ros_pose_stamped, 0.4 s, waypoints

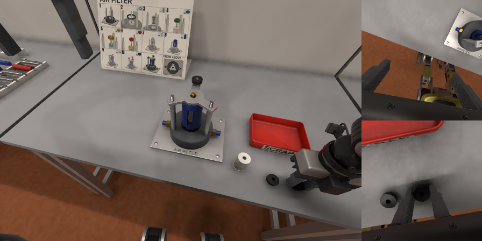R 269 -283 18, 0 0 -100, -14 -99 0, 29. L 331 229 314, 0 0 -100, 0 -100 0, 110. Base. Head 5 50. Camera 117 7 420, 64 6 -77, 9 -100 0
right_pose: {position: {x: 0.2687, y: -0.2828, z: 0.0180}, orientation: {x: -0.998, y: 0.071, z: 0.000, w: 0.001}}
right_gripper: {position: 0.0287}
left_pose: {position: {x: 0.3313, y: 0.2295, z: 0.3139}, orientation: {x: 1.000, y: 0.000, z: 0.000, w: 0.000}}
left_gripper: {position: 0.1100}
base: {forward: 0.0000, left: 0.0000, turn_left: 0.000}
head: {pan: 0.086, tilt: 0.873}

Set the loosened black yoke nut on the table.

right_gripper: {position: 0.0437}
left_pose: {position: {x: 0.3314, y: 0.2295, z: 0.3139}, orientation: {x: 1.000, y: 0.000, z: 0.000, w: 0.000}}
head: {pan: 0.086, tilt: 0.871}
